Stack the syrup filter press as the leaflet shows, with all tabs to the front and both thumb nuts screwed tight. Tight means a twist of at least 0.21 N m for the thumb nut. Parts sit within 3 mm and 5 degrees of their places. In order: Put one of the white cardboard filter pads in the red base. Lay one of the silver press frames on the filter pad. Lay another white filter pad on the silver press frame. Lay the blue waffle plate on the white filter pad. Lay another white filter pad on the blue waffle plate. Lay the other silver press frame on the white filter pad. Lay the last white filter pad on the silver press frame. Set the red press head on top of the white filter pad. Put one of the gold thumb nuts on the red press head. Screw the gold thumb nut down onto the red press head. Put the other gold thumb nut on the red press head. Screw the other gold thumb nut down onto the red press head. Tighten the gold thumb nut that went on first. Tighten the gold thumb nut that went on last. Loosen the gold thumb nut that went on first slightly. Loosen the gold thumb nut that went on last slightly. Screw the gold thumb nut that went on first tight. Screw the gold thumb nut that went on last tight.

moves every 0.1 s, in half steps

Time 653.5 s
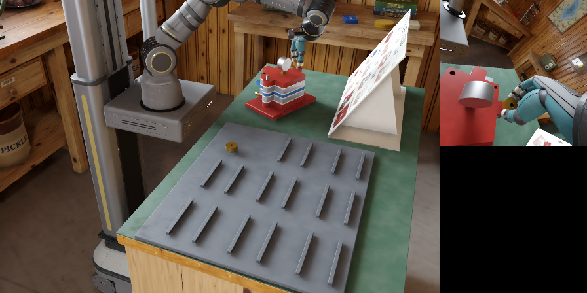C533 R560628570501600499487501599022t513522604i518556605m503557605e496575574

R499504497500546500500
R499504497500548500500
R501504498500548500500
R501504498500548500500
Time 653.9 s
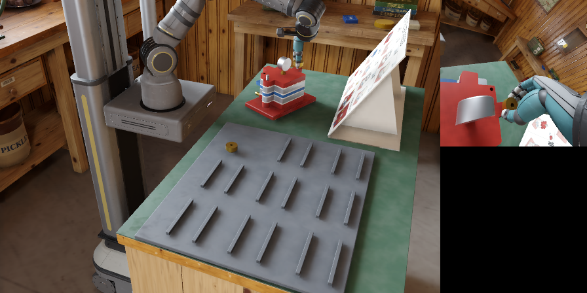C533 R560628570501600499511501599022t512522604i518556605m503558605e490570575

R501504498500548500500
R501502498500548500500
R501504498499548502500
R501504498499548502500
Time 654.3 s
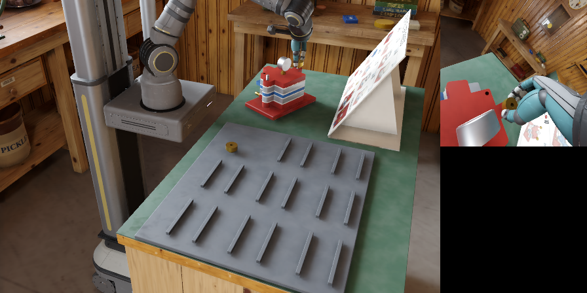C533 R560628571501600499542501591022t513522604i518556605m503557605e483566576

R503504499500548500500
R503504497500548500500
R503504497500548500500
R503504499500548500500
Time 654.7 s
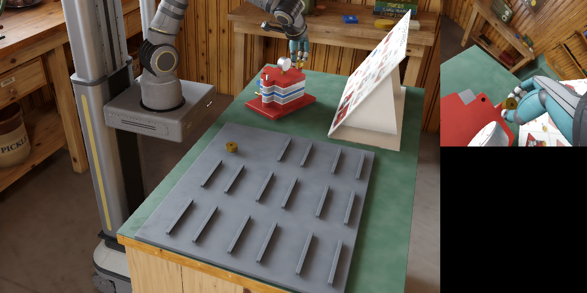C533 R560628571500600499563501578022t513522604i518556605m503557605e475562575

R503504499500550500500
R503504497500550500500
R503502497499548502500
R503502499500548500500
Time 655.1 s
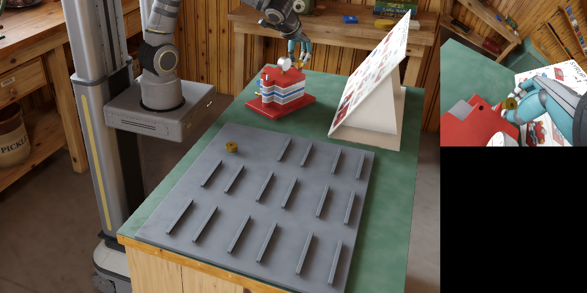C533 R561628571500600499584501554022t513522604i518556605m504557605e468560573

R501502498500548500500
R501502498500548500500
R501502498500540500500
R501502498500530500500
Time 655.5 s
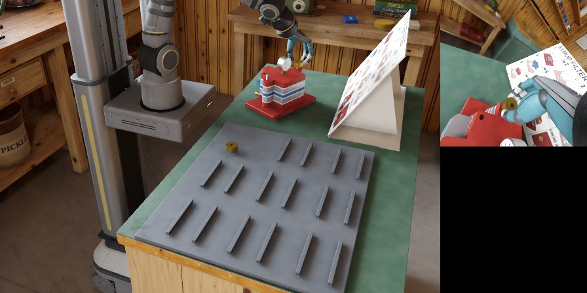C533 R561628571499600499596501529022t513522604i518556605m504557605e463558569

R501502498500518500500
hold
hold
hold
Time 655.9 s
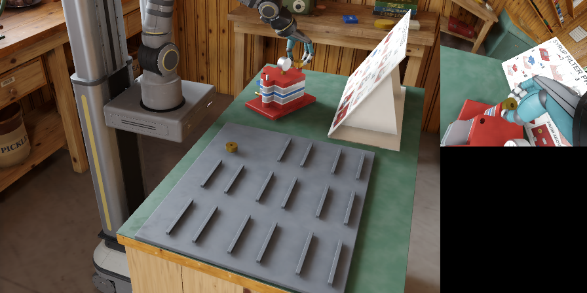C533 R561628571500600499598501521022t513522604i518556605m504557605e462558569

hold
R501504498500508500500
R501504498499518502500
R501504498499530502500
R501502498499538502500
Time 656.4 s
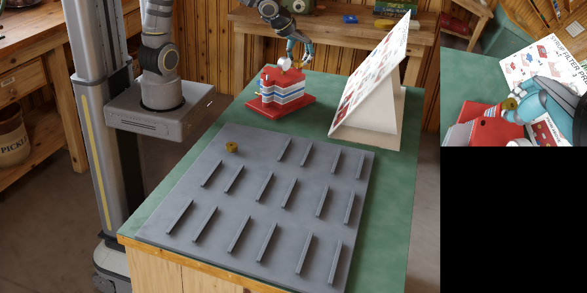C533 R561628571499600499599501512022t513522604i518556605m504557605e461558568

R501502498500544500500
R501502498500548500500
R501502498500548500500
R503502499500548500500
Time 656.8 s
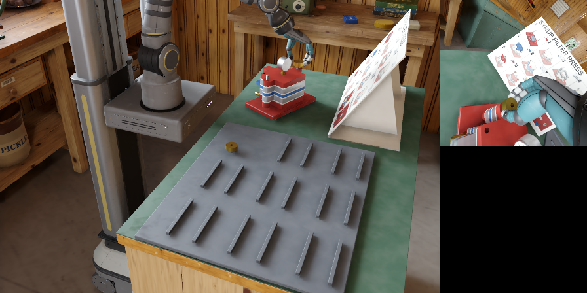C533 R561628571499600499599501489022t513522604i518556605m503557605e460558568

R501502498500548500500
R502502496500548500500
R502502496499548502500
R502502496497548501500m501490496
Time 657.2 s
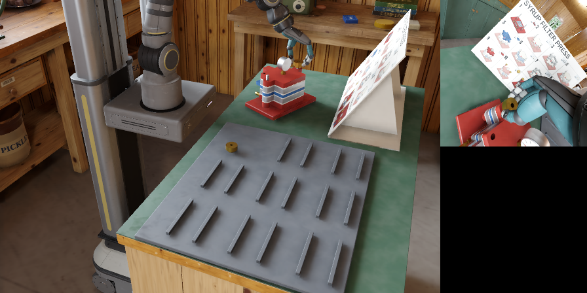C533 R562628571499600500591501459022t513522604i518556605m503557605e461558570

R502502496497548501500e517506540
R502502496500548500500
R502502496500548500500
R500502496500548500500
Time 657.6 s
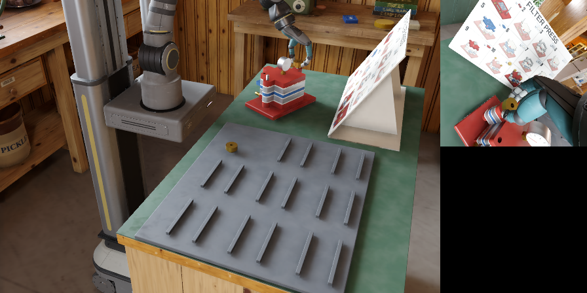C533 R562628571499600500576501435022t513522604i518556605m504557605e465559577

R499502497500548500500
R499502497500548500500
R501502498499548502500
R500502500499548502500
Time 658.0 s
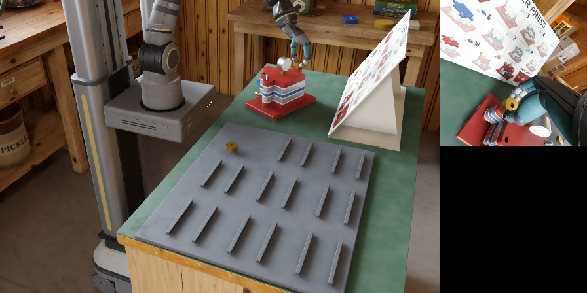C533 R562628570499600501558501419022t513522604i518556605m504557605e469562584

R501502498499548502500
R499502497500548500500
R499502497500548500500
R499502497500548500500
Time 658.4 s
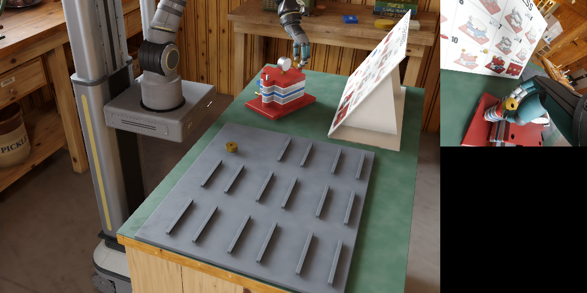C533 R562628570499600501530501405022t512522604i518556605m504557605e474566591

R501502498499548502500
R501502498499548502500
R498502499499540502500e534530528
R498502499500532500500
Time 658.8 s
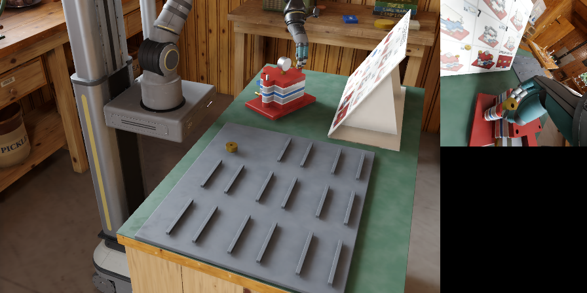C533 R562628570499600501503501400022t512522604i518556605m504558605e480571595

hold
R498502499500510500500t503519494
hold
hold
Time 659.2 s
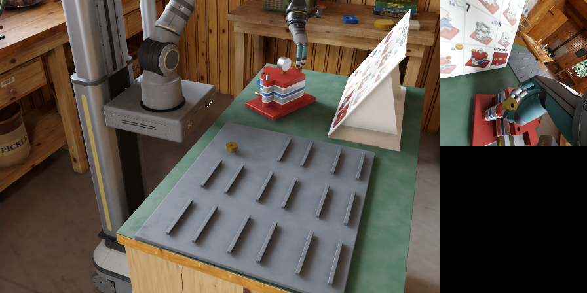C533 R562628569499600501495501400022t513522604i518556605m504557605e482572597

hold
Rt501510498i499495499m500495499
Rt499500500i500499500m500499500
Rt500499500i500501500m500501500
Rt500498500i500501500m500502500
Rt500498500i500502500m500502500
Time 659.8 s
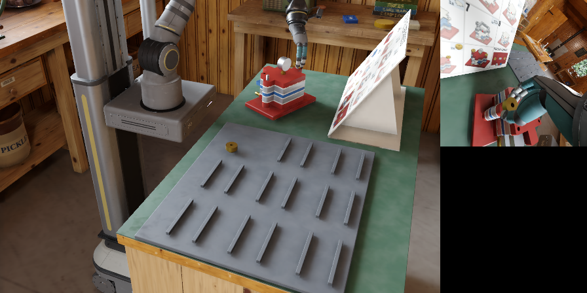C533 R562628570499600501494501400026t513520604i518558605m504559605e482572597

Rt500497500i500503500m500503500
Rt500492500i500510500m500508500
Rt500492500i499512500m500508500
Ri499507500
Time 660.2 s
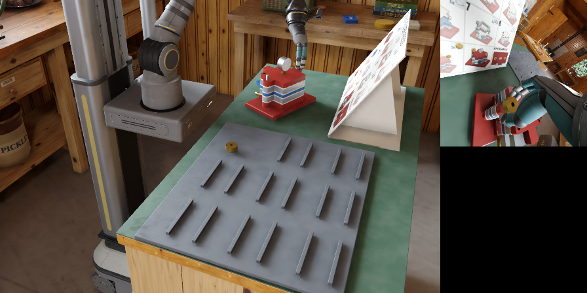C533 R562628570499600501495501400042t513513604i518568605m504567605e482572597

hold
Rm499500500
hold
R501500498500494500500
R501500498500484500500
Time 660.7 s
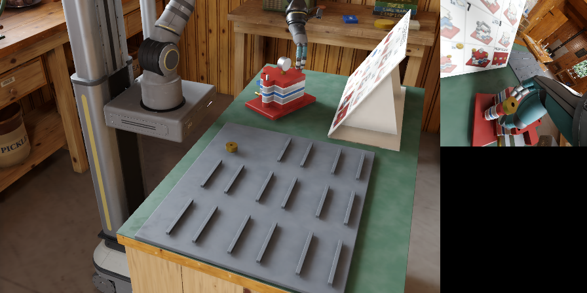C533 R562628570499600501496501400045t513511604i517568605m503568605e482572597

R501500498500468500500
R502498496500452500500
R499498497500436500500
R499498497502422501500
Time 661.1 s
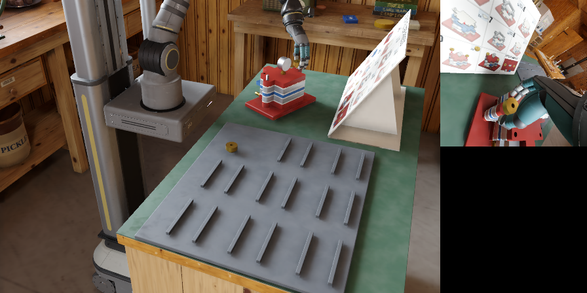C533 R562628570498600500525501403045t513511604i517568605m503568605e476568594

R498498499502414501500
R499500502500410500500
R499500502501410498500
R497500501501410498500
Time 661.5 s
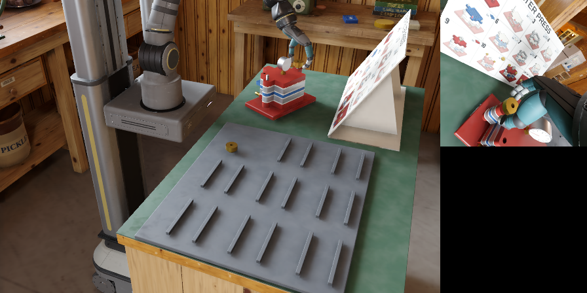C533 R562628571498600500571501430045t513511604i517568605m503568605e467561582

R498498499502410501500
R496498498500408500500
R497498497500410500500
R497500497500412500500
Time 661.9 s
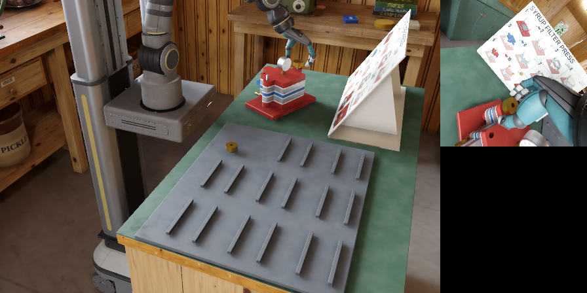C533 R561628571498600499597502476045t513511604i517568605m503568605e461558570

R497500497500414500500
R499500497500414500500
R500498496501414498500
R501496498503412499500
